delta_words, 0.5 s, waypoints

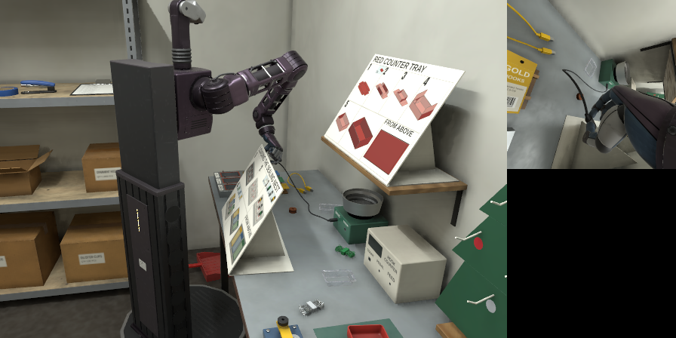R 68 548 1514, -34 87 -35, 88 17 -44, 2, tips 12 28 91, 15 47 92, 6 38 53, -8 36 46, -18 35 43. Base. Camera 705, 0 35 94, 100 -1 0

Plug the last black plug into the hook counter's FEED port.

R right 41 up 39 away 2 tipaway 4 ccw 30 close 2t503516491i504483487m500500500r500500500l500500501 B500500500
